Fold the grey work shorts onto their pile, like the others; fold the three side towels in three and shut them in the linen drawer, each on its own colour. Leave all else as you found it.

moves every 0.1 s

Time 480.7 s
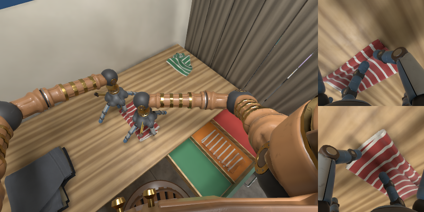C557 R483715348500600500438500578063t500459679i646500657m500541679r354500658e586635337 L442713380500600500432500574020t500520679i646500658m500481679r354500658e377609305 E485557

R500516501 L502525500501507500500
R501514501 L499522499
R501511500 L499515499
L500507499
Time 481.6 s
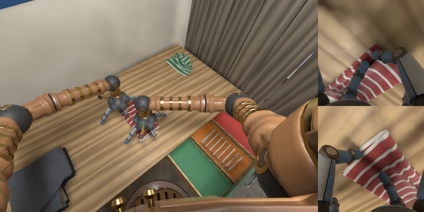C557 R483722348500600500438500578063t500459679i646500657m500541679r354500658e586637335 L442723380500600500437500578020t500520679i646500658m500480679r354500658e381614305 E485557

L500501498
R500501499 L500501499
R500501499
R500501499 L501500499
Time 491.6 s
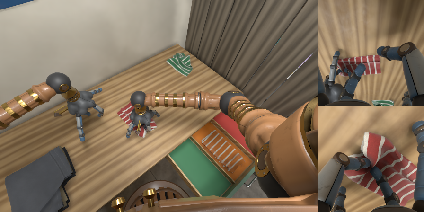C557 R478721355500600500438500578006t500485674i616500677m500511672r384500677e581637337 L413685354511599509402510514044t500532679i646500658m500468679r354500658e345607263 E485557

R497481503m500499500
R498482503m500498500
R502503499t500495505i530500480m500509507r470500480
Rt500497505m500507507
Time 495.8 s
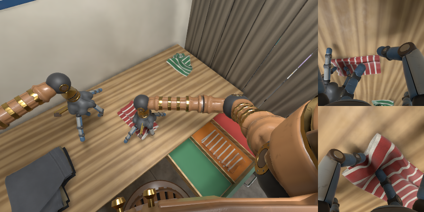C557 R482724350500600499438501579039t500470679i645500658m500529679r354500657e584639334 L413685354511599509402510514044t500532679i646500658m500468679r354500658e345607263 E485557

hold
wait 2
R501500499
hold
R501501499
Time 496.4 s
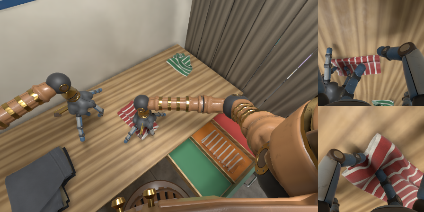C557 R482725350500600499438501579039t500470679i645500658m500529679r354500657e584639334 L413685354511599509402510514044t500532679i646500658m500468679r354500658e345607263 E485557

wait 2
R501501499m501501500
hold
Rm501502500
hold
Rm500502501
hold
R500501501t500504500m500497501
R498501503
R497501504t500504500m500496500
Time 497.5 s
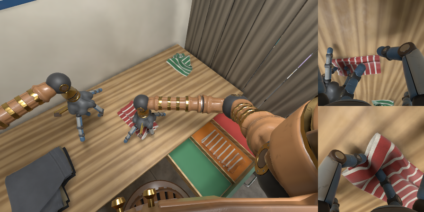C557 R482725351500600499438501579033t500473679i645500658m500526678r354500657e583639335 L413685354511599509402510514044t500532679i646500658m500468679r354500658e345607263 E485557

R497501505t500504500m500496500
R497501505t500504500m500497501
R497501504t500504500m500497501
R498500503t500504500m500497501
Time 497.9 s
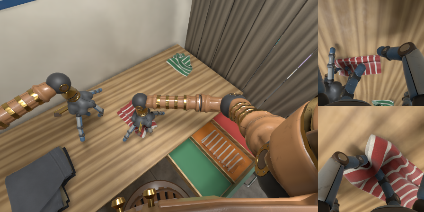C557 R480725353501600499438501578022t500478678i645500658m500520678r354500657e581638336 L413685354511599509402510514044t500532679i646500658m500468679r354500658e345607263 E485557

R499501502t500504500m500497501
R500501502t500504501m500497501
Rt500504501m500497501
Rt500505500m500496500
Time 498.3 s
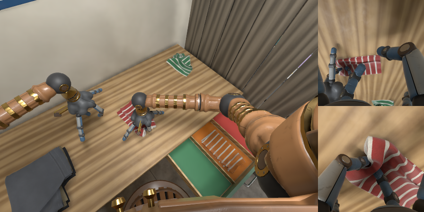C557 R480725354500600499438501578013t500483679i645500658m500516679r354500657e581638336 L413685354511599509402510514044t500532679i646500658m500468679r354500658e345607263 E485557

Rt500506499m500495500
R501501499t500506500m500495500
Rt500501499m500499499
Rt500506497i499500502m500492496r502500502
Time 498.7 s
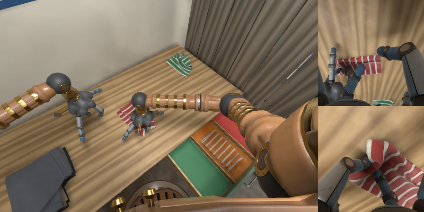C557 R479724354500600499438501578006t500487680i645500658m500513679r354500657e581638336 L413685354511599509402510514044t500532679i646500658m500468679r354500658e345607263 E485557

Rt500511494i495500504m500486492r507500506
Rt500513493i492500506m500482490
Ri492500506r508500506
Ri492500506r508500506
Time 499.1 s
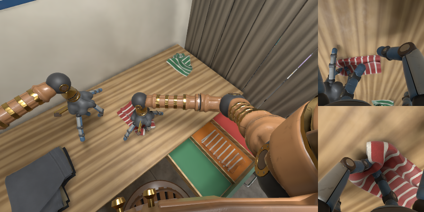C557 R480725354500600499438501578001t500490678i638500663m499511678r361500664e581638336 L413685354511599509402510514044t500532679i646500658m500468679r354500658e345607263 E485557

Ri492500505r508500506
Ri492500505r508500505
R500497500i492500505m501484491r508500505
R499493501i493500504r508500505
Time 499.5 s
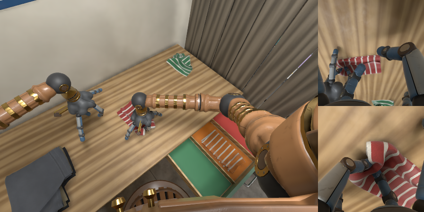C557 R479724354500600499438501578001t500490678i629500670m499511678r371500670e581638336 L413685354511599509402510514044t500532679i646500658m500468679r354500658e345607263 E485557

R498487502i493500504m501485491r508500505
R497483504t500510495i493500504r507500504
R497481504r504500502
R498480503i495500503r502500501
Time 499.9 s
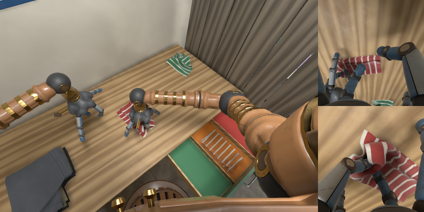C557 R478717356500600500438501579000t500490678i621500674m499510678r380500675e580636338 L413685354511599509402510514044t500532679i646500658m500468679r354500658e345607263 E485557

R498484503i495500503r502500501
R498489503
R499494501
Rr501500500
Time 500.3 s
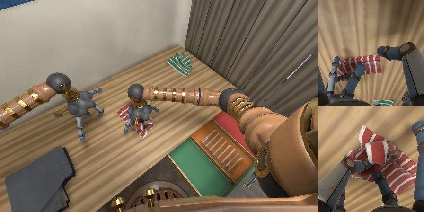C557 R477712357500600499438501579000t500491678i616500677m499511678r381500676e579635340 L413685354511599509402510514044t500532679i646500658m500468679r354500658e345607263 E485557

hold
Rr501500500
Rr503500501
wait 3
R502500500
hold
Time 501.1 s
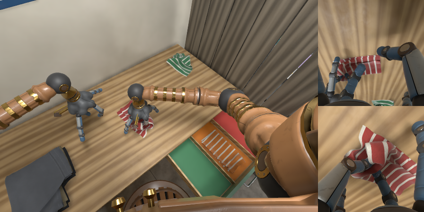C557 R477713357500600499438501579000t500491678i616500677m499511678r385500677e579635340 L413685354511599509402510514044t500532679i646500658m500468679r354500658e345607263 E485557

hold
R501499499
R501500499
R502503498
R504507497e501501500
R506511495e503502498
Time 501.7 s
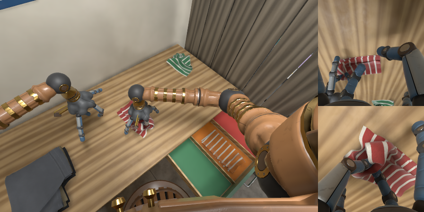C557 R477714357500600499438501579000t500491678i616500677m499511678r385500677e580635339 L413685354511599509402510514044t500532679i646500658m500468679r354500658e345607263 E485557

R506514495e503504495
R506515495e502506494
R506515495e502506495
R504511496e501504496
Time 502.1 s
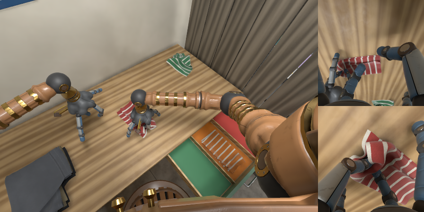C557 R480721355500600499438501579000t500491678i616500677m499511678r385500677e581637337 L413685354511599509402510514044t500532679i646500658m500468679r354500658e345607263 E485557

R502507498e500502498
hold
hold
hold
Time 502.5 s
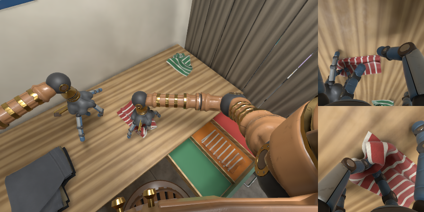C557 R480723355500600499438501579000t500491678i616500677m499511678r385500677e582638336 L413685354511599509402510514044t500532679i646500658m500468679r354500658e345607263 E485557

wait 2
R501500499
R501501499
R501501499
R501501499
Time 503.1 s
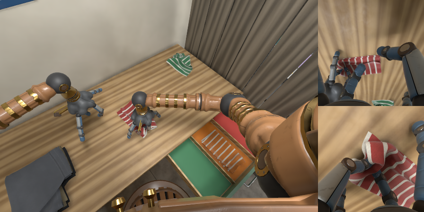C557 R480723354500600499438501579000t500491678i616500677m499511678r385500677e581638336 L413685354511599509402510514044t500532679i646500658m500468679r354500658e345607263 E485557

hold
hold
R501500500
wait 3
R502500499
hold
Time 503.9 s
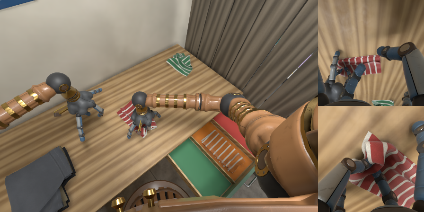C557 R480724355500600499438501579000t500491678i616500677m499511678r385500677e581638336 L413685354511599509402510514044t500532679i646500658m500468679r354500658e345607263 E485557

R501501499
hold
hold
Rm501485491
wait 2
R502501498t500508495i501500499m501487492r498500499
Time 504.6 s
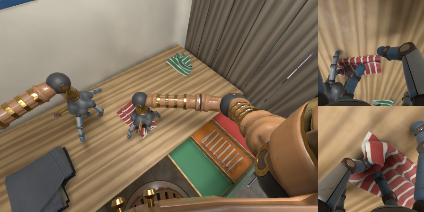C557 R480724354500600499438501579000t500491678i616500677m499511678r385500677e581638336 L413685354511599509402510514044t500532679i646500658m500468679r354500658e345607263 E485557

R504501496t500498498i512500494m501497496r488500494
R506500494t500486500i524500485m501512499r480500488
R506500493t500480501i522500486m501519501r475500484
R505499493t500482502i516500489m500519503r481500486
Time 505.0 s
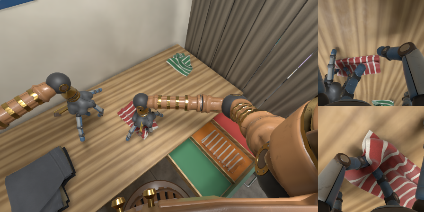C557 R482724352500600499438501579021t500478678i635500666m500519677r366500666e583639335 L413685354511599509402510514044t500532679i646500658m500468679r354500658e345607263 E485557

R505499494t500491501i510500493m500511502
R504500495i506500495r495500496
Rt500498500
Rt500498500m500502500
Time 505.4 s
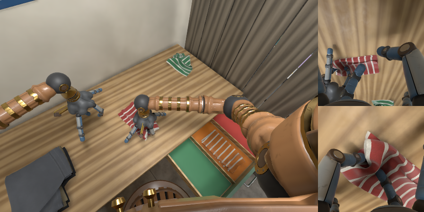C557 R483724351500600500438501579040t500470679i644500659m500530679r353500657e585639334 L413685354511599509402510514044t500532679i646500658m500468679r354500658e345607263 E485557

hold
hold
Rt500503499i501500499m500495499r501500501
Rt500507497i497500502m500490496r505500504
R502497499r505500504
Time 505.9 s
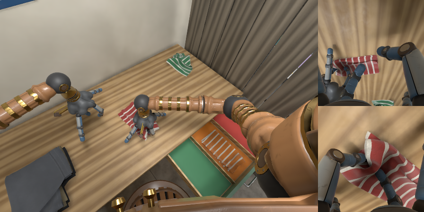C557 R483724351500600499438501579034t500472677i642500661m500526677r356500659e585639334 L413685354511599509402510514044t500532679i646500658m500468679r354500658e345607263 E485557

R502491499t500500499i502500498m500500499r502500501
R502486499t500491502i508500493m500511503r497500497
R503485496501500500500t500489503m500515504r495500496
R503488495i507500493
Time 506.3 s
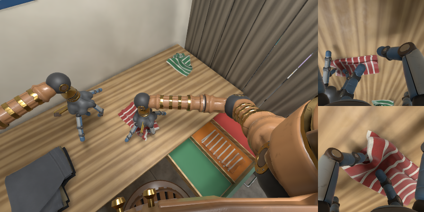C557 R483719350500600500438500578044t500467678i642500661m500531678r355500659e586638334 L413685354511599509402510514044t500532679i646500658m500468679r354500658e345607263 E485557

R502494497
Ri504500496
hold
hold
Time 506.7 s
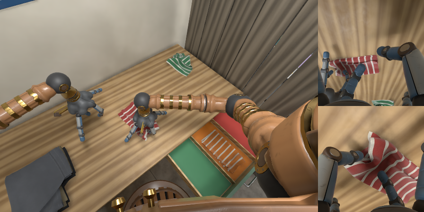C557 R484718350500600500438500579053t500464679i643500661m500536679r354500657e586638334 L413685354511599509402510514044t500532679i646500658m500468679r354500658e345607263 E485557

R502496498500497501500t500495500m500504500
R503492497500492501500t500490500m500510500
R504489498500488500500t500485500i505500496m500515500
R505487498500485500500
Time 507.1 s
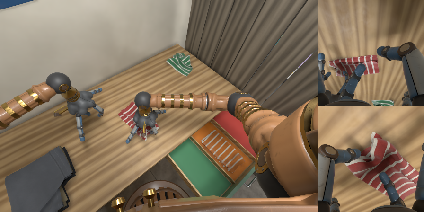C557 R484715349500600500430500571072t500454679i644500660m500545679r354500657e588635336 L413685354511599509402510514044t500532679i646500658m500468679r354500658e345607263 E485557

R505488498500484500500i502500498e504483513
R505491497499484500500
R505495497499483500500
R504498498500483500500
